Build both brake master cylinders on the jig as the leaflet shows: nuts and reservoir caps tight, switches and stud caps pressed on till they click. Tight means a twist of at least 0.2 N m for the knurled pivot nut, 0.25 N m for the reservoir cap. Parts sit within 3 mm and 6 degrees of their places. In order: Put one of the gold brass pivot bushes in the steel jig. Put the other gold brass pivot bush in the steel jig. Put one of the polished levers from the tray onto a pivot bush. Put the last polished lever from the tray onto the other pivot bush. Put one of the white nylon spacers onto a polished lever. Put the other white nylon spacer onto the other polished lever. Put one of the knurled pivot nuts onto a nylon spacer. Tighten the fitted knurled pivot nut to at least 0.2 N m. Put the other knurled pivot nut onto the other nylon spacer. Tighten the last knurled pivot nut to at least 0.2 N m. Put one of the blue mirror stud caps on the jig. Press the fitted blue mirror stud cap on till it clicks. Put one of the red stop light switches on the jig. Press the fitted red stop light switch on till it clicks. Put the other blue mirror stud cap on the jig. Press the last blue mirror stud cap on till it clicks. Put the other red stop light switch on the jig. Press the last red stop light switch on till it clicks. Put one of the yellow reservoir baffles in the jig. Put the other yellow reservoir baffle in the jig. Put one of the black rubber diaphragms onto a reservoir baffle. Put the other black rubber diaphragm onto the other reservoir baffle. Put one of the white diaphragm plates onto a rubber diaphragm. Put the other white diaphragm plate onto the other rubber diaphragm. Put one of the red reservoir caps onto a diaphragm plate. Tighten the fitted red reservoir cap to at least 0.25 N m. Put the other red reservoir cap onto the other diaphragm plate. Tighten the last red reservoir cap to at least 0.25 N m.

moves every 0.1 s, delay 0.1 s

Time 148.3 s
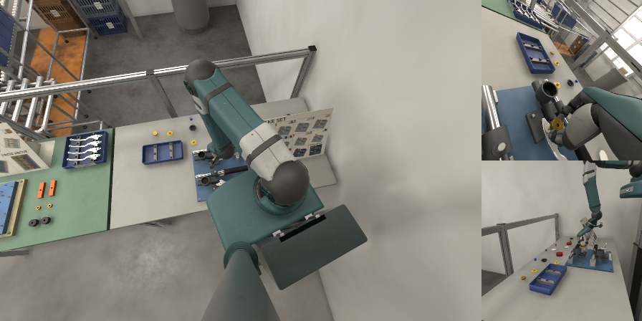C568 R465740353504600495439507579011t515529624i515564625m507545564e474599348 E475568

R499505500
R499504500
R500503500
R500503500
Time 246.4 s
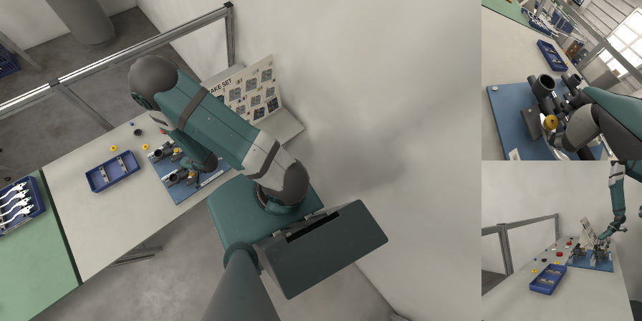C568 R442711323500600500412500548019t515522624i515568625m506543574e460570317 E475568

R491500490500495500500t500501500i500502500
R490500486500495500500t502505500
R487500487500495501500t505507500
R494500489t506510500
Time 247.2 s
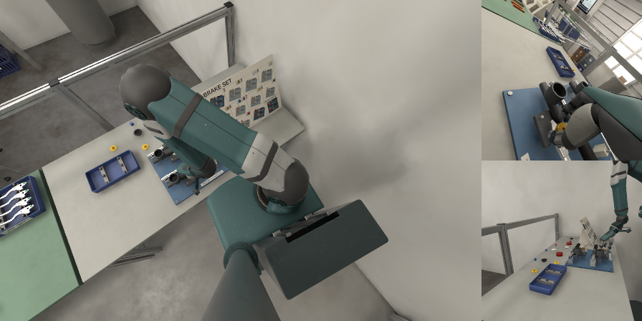C568 R444711315500600501409500541016t517527624i515573626m506543574e457571312 E475568

R510500510500505500500t498496500
R511501515499506500500
R515500514500506500500i500493499
R507500512500504500500t500499500i500492499
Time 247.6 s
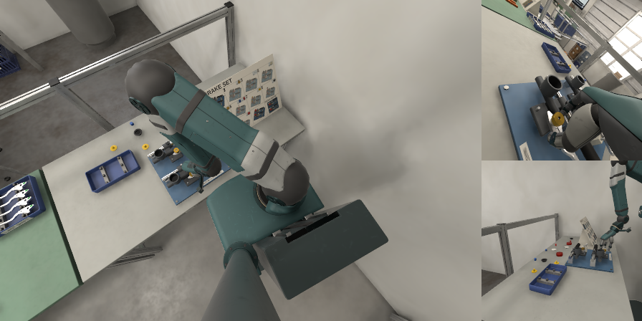C568 R447711319499600500412499547020t515524624i515575626m506543574e460572317 E475568

R491500510i501492499
R481500508500499499500
R480499506i500500501
R486499499500497500500i500502500
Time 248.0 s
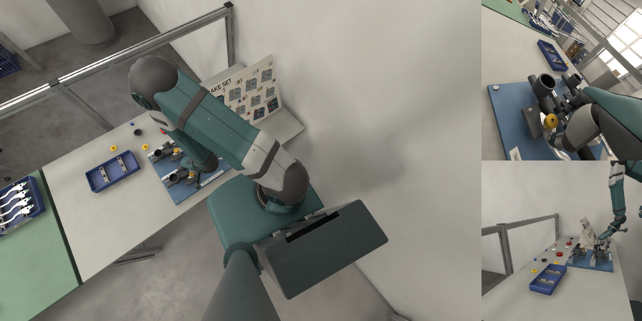C568 R442711323500600500412500548018t515523624i516569625m506543574e460570317 E475568

R491500489500496500500
R490500485500495501500t502503500
R486500486500495501500t505505500
R494500489t506508500
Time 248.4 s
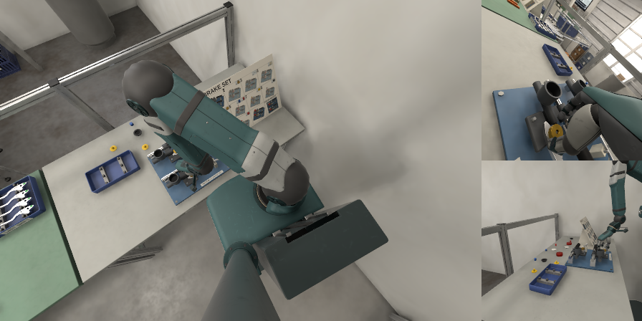C568 R438711318500600500409500542026t513516625i516570625m506543574e458570313 E475568

R509500491t504511499
R514500493t502509499
R508500496t500501500
Rt499498500
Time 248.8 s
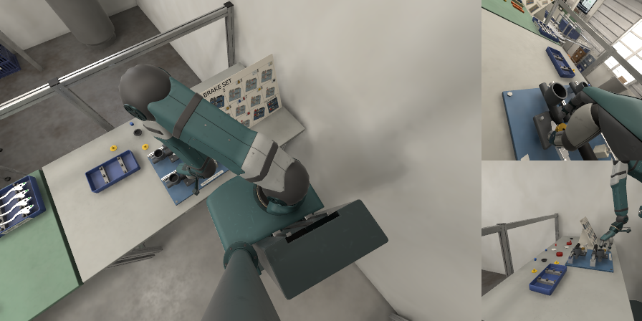C568 R441711315499600500409499541015t517527624i516570625m506543574e457571312 E475568

R500500499t498497500
hold
hold
hold
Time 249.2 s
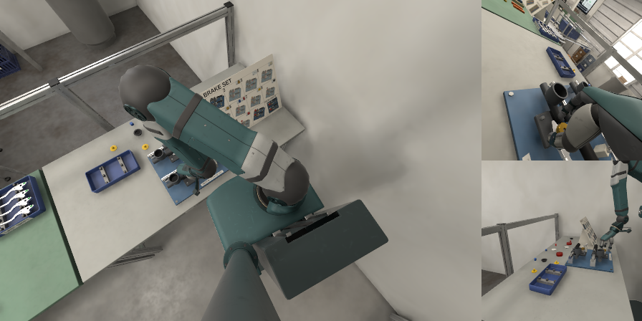C568 R441711315499600500409500541018t515524624i516570625m506543574e457571312 E475568

hold
hold
R508500498
R514500498500501499500
R513500505500503499500
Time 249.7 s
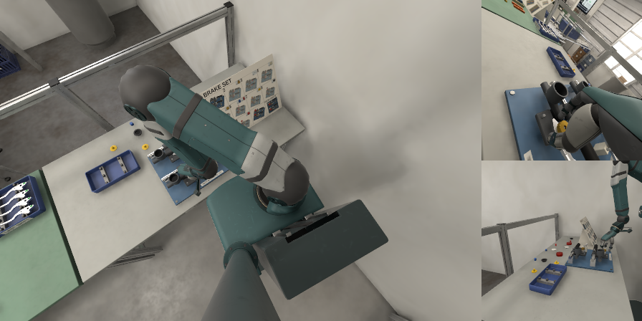C568 R444711314500600500409500541019t515524624i516571625m506543574e457571312 E475568

R509500513500505500500i499499500
R512500516500506500500
R514500514500505500500i499492499
R503500512i500490499
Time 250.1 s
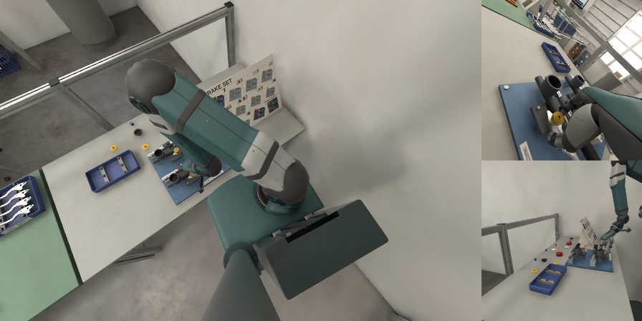C568 R448711319500600500412500548020t515524624i515574625m506543574e459572317 E475568

R487500511i500491499
R479500509
R481500504500499500500i500501500
R488500496500497500500
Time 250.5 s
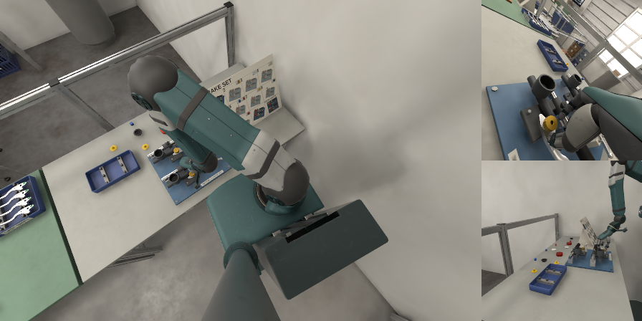C568 R441711322500600500412500547019t514521624i515568625m506543574e460570317 E475568

R492499488500495500500
R489500486500495500500t504504500
R488500488500496500500t506506500i500501500
R499499489500497501500t508510500
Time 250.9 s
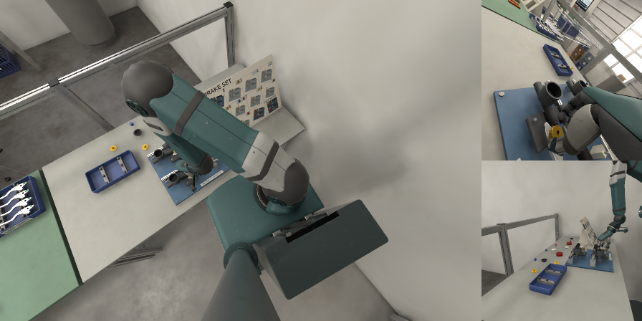C568 R438711318501600500409501541026t513516625i515570625m506543574e458570313 E475568

R513499490t505512499
R520500491500500500500t502507499
R519501495500501500500t499500500
R513501505500503500500t498497500
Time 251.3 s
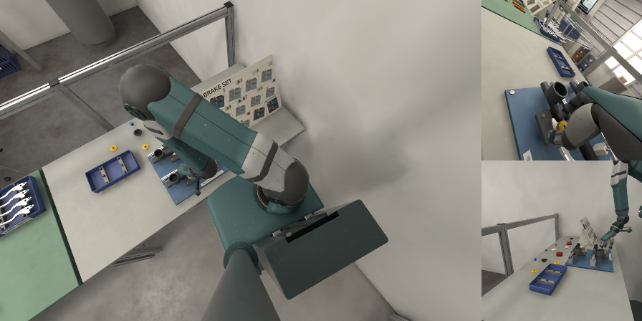C568 R444711315500600500409500541018t517526624i516574625m506543574e457571312 E475568

R509501513500505500500
R512500515499506500500t498498500i499495500
R514500514499506499500i499492499
R502500512i500490499
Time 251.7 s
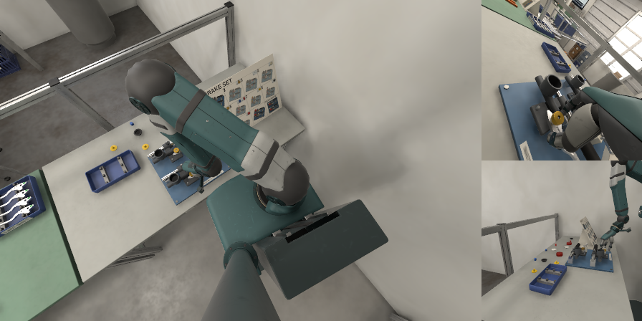C568 R448711320500600499412500548020t515523624i514573625m506543574e459572317 E475568

R487500511i501490499
R480500509501499500500i500496500
R481500505501498500500i500501500
R487500496500497500500i500503500
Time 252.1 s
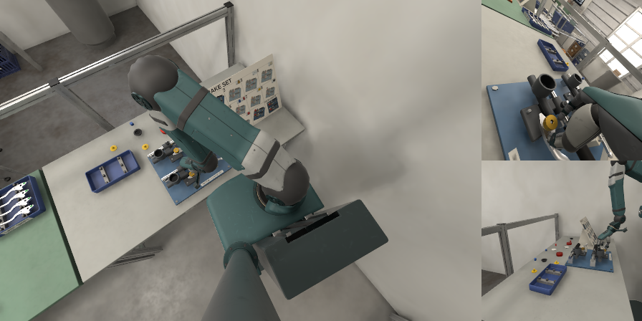C568 R441711322501600500411500546020t513521624i515568625m506543574e460571317 E475568

R492500487500496500500t501501500
R489500485500495501500
R488500487500496501500t508505500
R499500489500497501500t508509499
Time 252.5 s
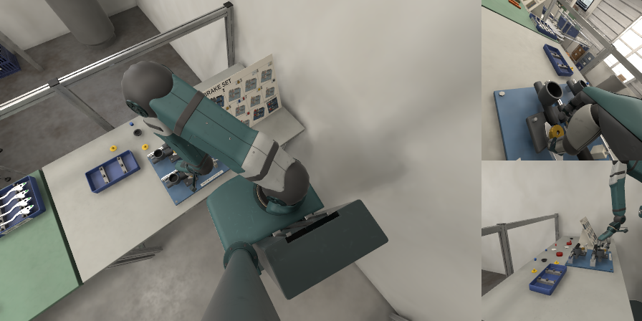C568 R437711318500600500409500541026t514516625i515570625m506543574e458571313 E475568

R513500490500499500500t505511499
R520500492t501506499
R519499496500502500500t498500500
R514499505500504500500
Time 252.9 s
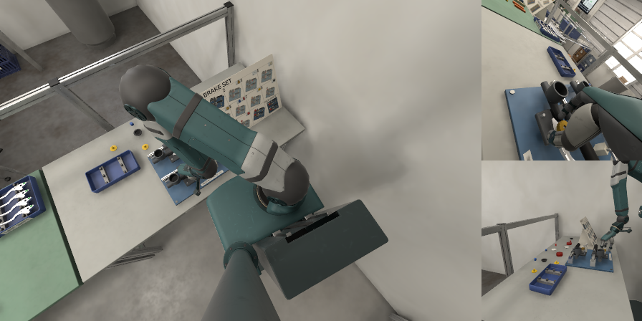C568 R444711315500600500409500541017t517526624i515572625m506543574e457571312 E475568

R510500513500505500500t498497500
R512501516500506500500i499495500
R514501514500505500500t499499500i499492499
R503500511500503499500i500490499
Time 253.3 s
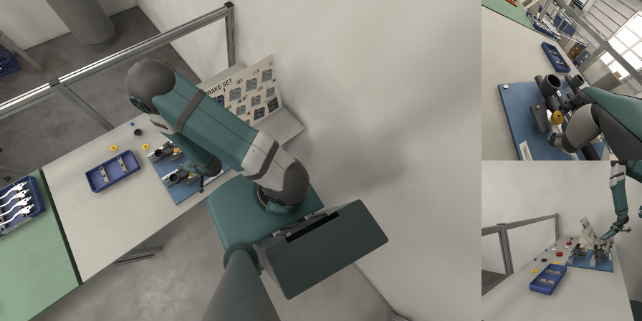C568 R448711320500600500412500548020t515523624i515572626m506543574e459572317 E475568

R487500510i501491499
R480500508500499500500i500497500
R481500504500498500500i500501500
R488500495500497500500i500503500
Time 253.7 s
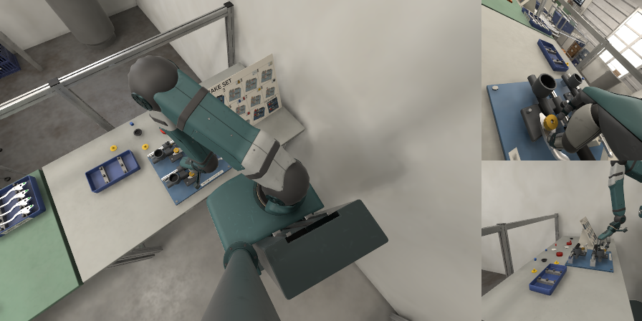C568 R441711322500600500412500547020t513521624i515569625m506543574e460571317 E475568

R492500487500496500500
R489500485500495500500
R487500488500495500500t505506500
R498500490t505508500
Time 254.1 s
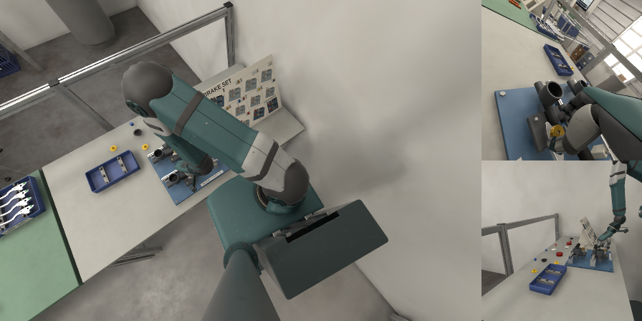C568 R438711317501600500409501541025t514517625i516570625m506543574e458570312 E475568

R513500491t503510499
R521500492
R520500495500501501500t499500500
R513500504500503500500t498497500
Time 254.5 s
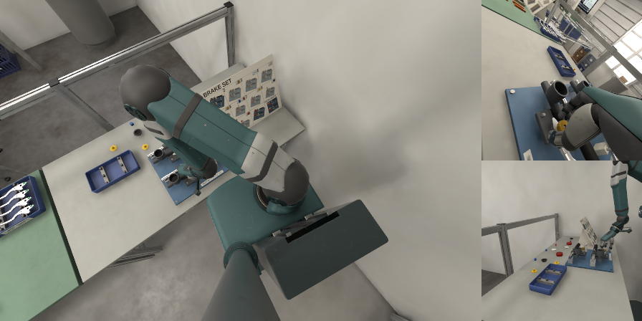C568 R444711314500600500409500541017t517526624i516572625m506543574e457572313 E475568

R509500513500505500500
R512500516500506500500i498496500
R515501515499506500500i499493499
R503501512i499490499
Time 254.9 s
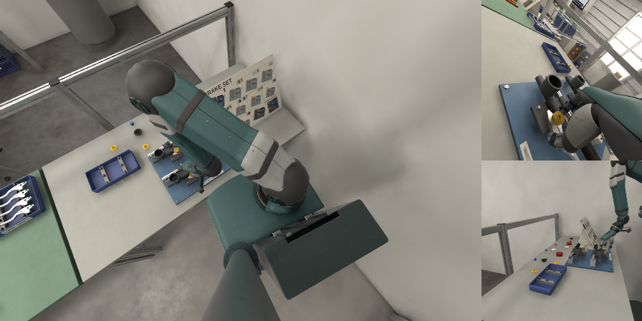C568 R448711319500600500412500548021t515523624i515576626m506543574e459572317 E475568

R487501510i500491499
R486500507i500496500
Ri500501500
R500499502500500500500
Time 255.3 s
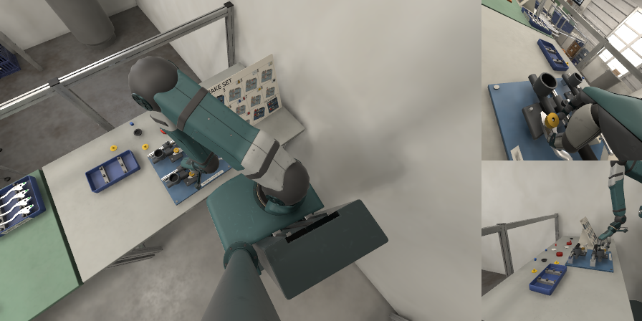C568 R444711322500600500413500548018t515523624i515568625m506543574e460571318 E475568

Ri500502500
R498500500
R493500502500499500500
R488500503500498500500
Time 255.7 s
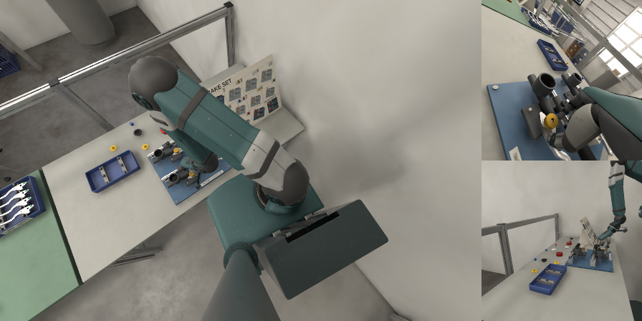C568 R443711323500600500412500548019t515523624i515570625m506543574e460571317 E475568

R488500496500497500500
R491499488500495500500
R489499485500495500500t503504500
R489500487500496501500t507507500
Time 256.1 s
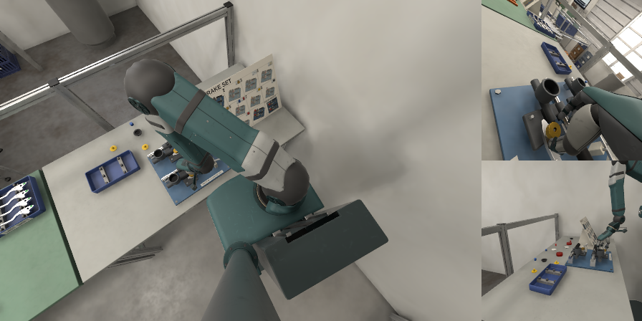C568 R438711318501600500409501542027t511515625i515570625m506543574e458571314 E475568

R499500489500497501500t507510500
R513500491t505512499
R520500492500500500500t502508499
R520501496500502500500t499500500
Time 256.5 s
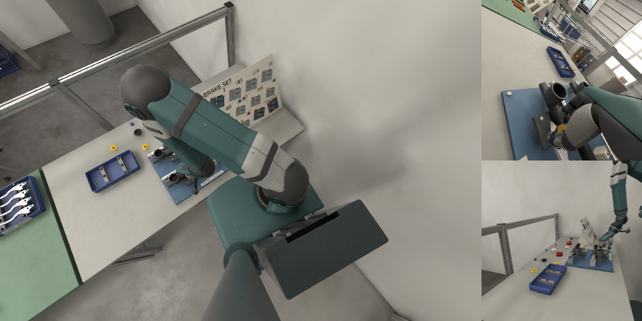C568 R442711315500600500409500540015t518526624i515570625m506543574e457571312 E475568

R514500505500504500500t498497500
R510500512500505500500
R512500515500506500500i499494499
R513500514499506499500i499491499
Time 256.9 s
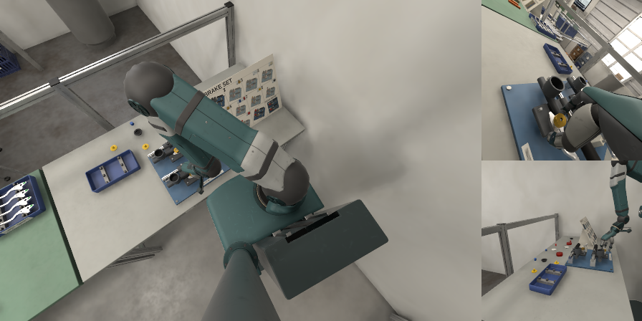C568 R447711319499600500412499547021t516524624i515576626m506543574e459572316 E475568

R502500511i500490499
R487500510i500493499
R479500508501499500500i500499500
R481500504500498500500i500502500
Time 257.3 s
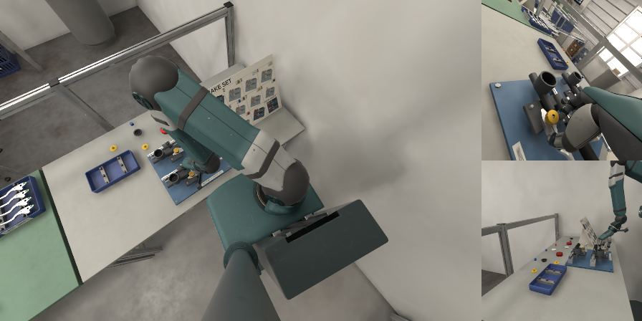C568 R443711323500600500412500548017t516524624i515568625m506543574e460571318 E475568

R487499495500496500500
R491499487500495500500t500501500
R489499485500495501500
R488500488500496501500t505506500
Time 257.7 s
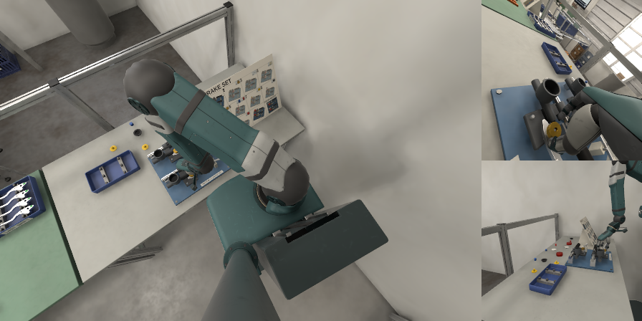C568 R438711318501600500409500542026t512516625i515570625m506543574e458571314 E475568

R499500490t505509500
R513500491t503511499
R520501492
R519501496500501500500t499500500
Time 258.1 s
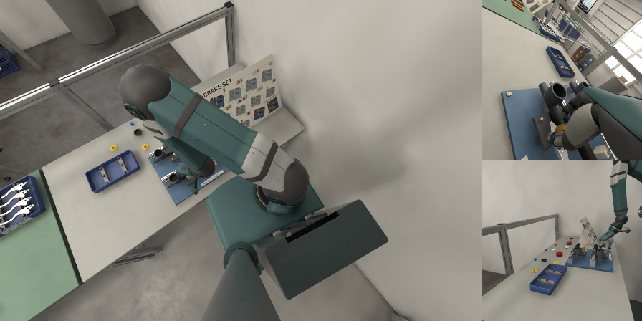C568 R443711315500600500409500541016t517526624i515570625m506543574e457571312 E475568

R513501505500503500500
R509501513500505500500t499497500i500498500
R512501515500506500500i500495500
R514500513500505499500i500492499
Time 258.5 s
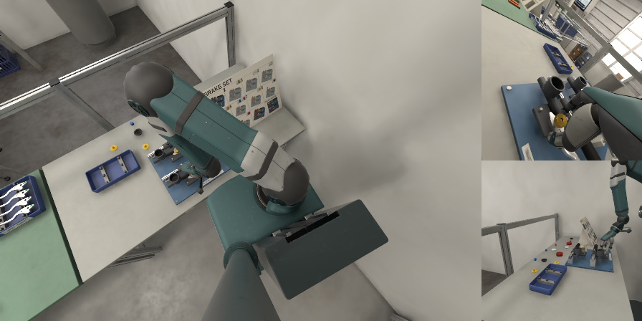C568 R447711319499600500412499547021t515524624i515576626m506543574e459572316 E475568

R502500511500503499500i500491499
R487500510i501492499
R480500508500499500500i500498500
R481499504i500501500
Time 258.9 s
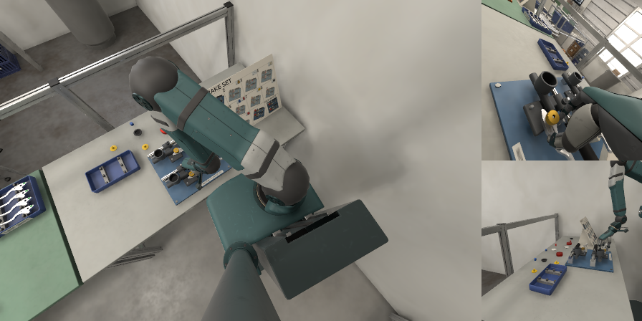C568 R442712323500600500412500547017t515523624i516568625m506543574e460571317 E475568

R487499496500497500500i500502500
R491499488500495500500
R489499485500495500500t503504500
R487499487500496501500t505503500i499505500
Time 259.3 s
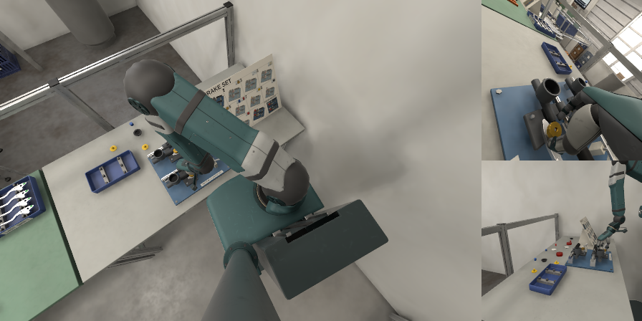C568 R438711318501600500409501542026t513516625i516570625m506543574e458571314 E475568

R499500489500497501500t505505500
R513500491t503506499
R515500499500502500500t501502499i500501500
R509500507500503500500t499499500
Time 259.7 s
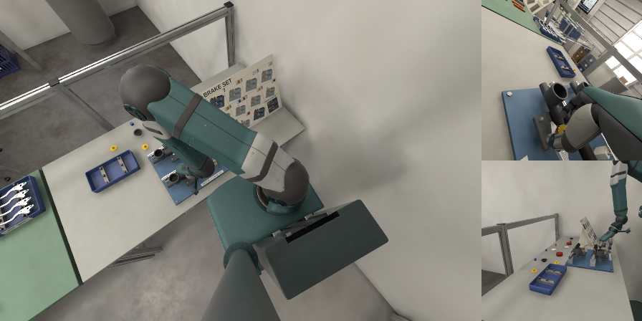C568 R441711316500600500409500542023t517521624i515574625m506543574e457571313 E475568

R504501509500503500500
R502500507500502500500
hold
hold
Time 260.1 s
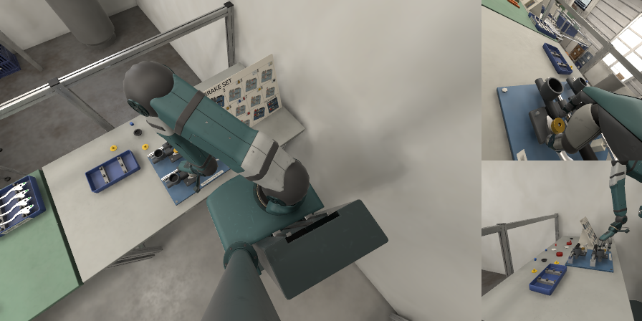C568 R442711318500600500410500544024t516520624i515574625m506543574e458571315 E475568

R500500501
R500500501
hold
hold
hold
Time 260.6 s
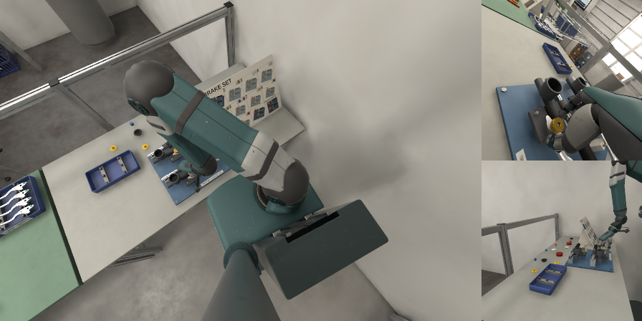C568 R442711319500600500410500544024t516520624i515574625m506543574e459571315 E475568

hold
R500501500503495499500
R499501499506490497500
R499501499507488497500
R500500499508488498500
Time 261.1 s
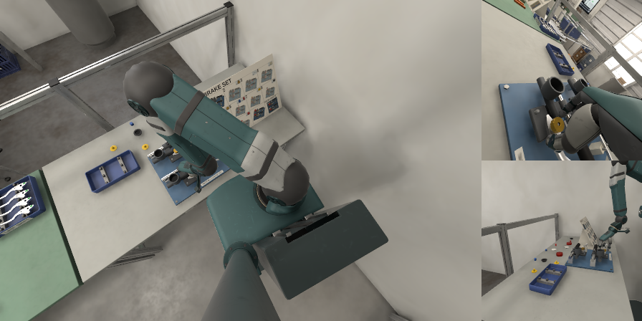C568 R442712319503600507406500534024t516520624i515574625m506543574e458571314 E475568

R500500498508488498500
R500500498508488498500
R500500498508488498500
R501500498507489499500
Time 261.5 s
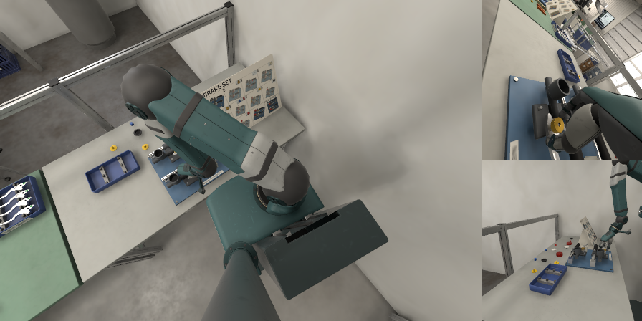C568 R442712319503598518402500519024t516520624i515574625m506543574e457572313 E475568

R501500499504494499500
hold
R500500500500500500500
Rt500505500i500496500
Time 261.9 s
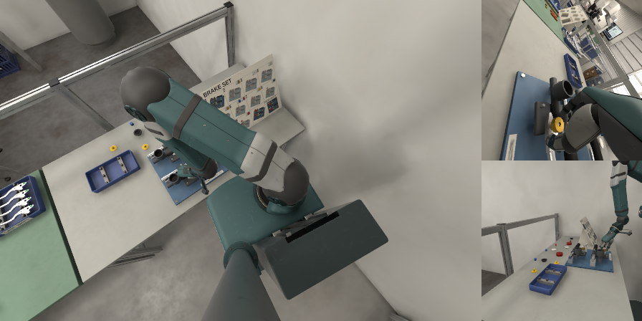C568 R442712318503597524401500511024t516520624i515574625m506543574e457572312 E475568

hold
Rt500505500i500496500
Rt500504500i500496500
Rt500504500i500496500
Rt500504500i500496500
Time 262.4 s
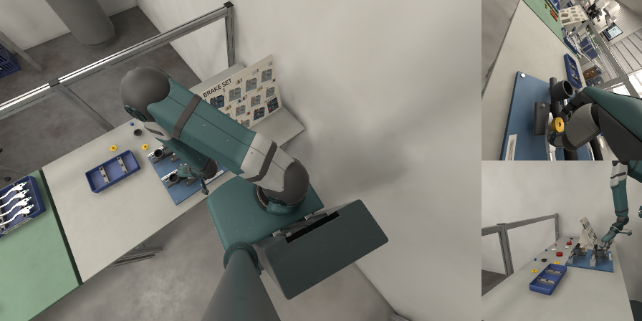C568 R442712318503597524401500511016t516526624i515569625m506543574e457572312 E475568

Rt499504500i499496500
Rt499500500i499496500
Ri500495500
Rt500509498i501492498
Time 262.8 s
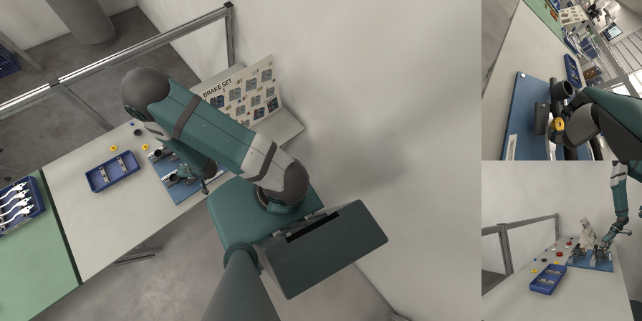C568 R442712318503597524401500511011t515528625i515565626m506543574e457572312 E475568

Rt502525492i504479492m500500497
Rt504538483i506467483
Rt505539481i507464481m500500497
R500500500497505501500t506539481m500500497
R500499501493510501500m500500497
R500499502491512501500m500500497
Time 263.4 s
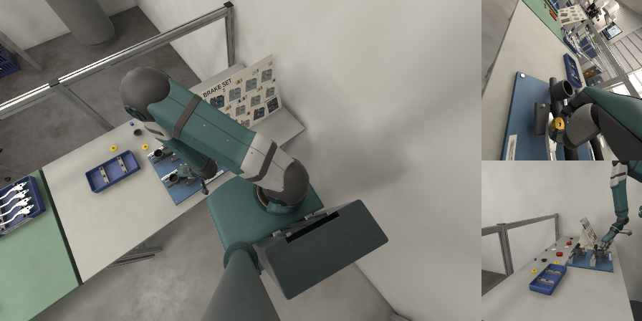C568 R442712318503598519402500518008t514530624i516563625m506544569e457572313 E475568

R500499502491513502500m500500497
R500499502491514503500
R500499503492514503500m500500497
R501499503492514504500
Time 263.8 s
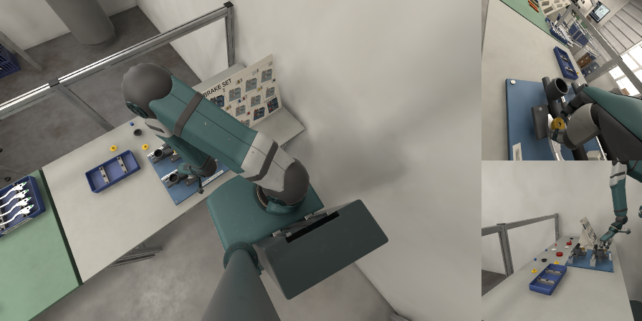C568 R442712318502600505407500537008t512530624i516563625m506544566e458571314 E475568

R501499503492514504500t509539481m500500497
R501499503492514504500
R501499503492513504500
R501499503493513505500t510539480m500501499
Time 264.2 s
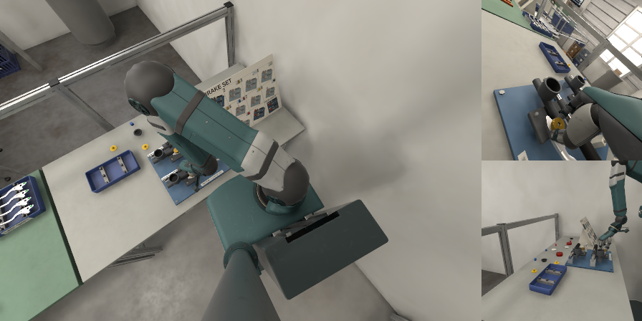C568 R442712319496600493416500554008t512530624i516563625m506544563e459572316 E475568

R502500503493513506500
R502500502493513506500
R502500502494512506500
R501500502496508504500
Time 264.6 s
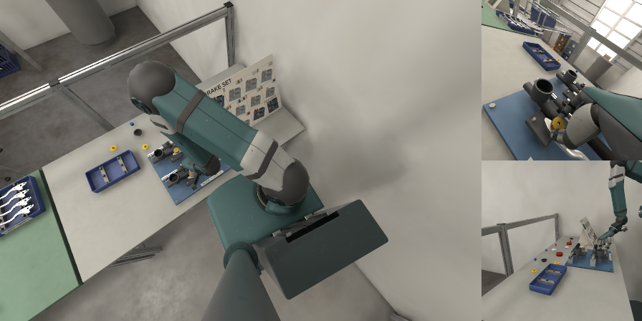C568 R443712319486598485427500569009t513530624i516563625m506545563e458574318 E475568

hold
hold
hold
Rt510539480i507465482
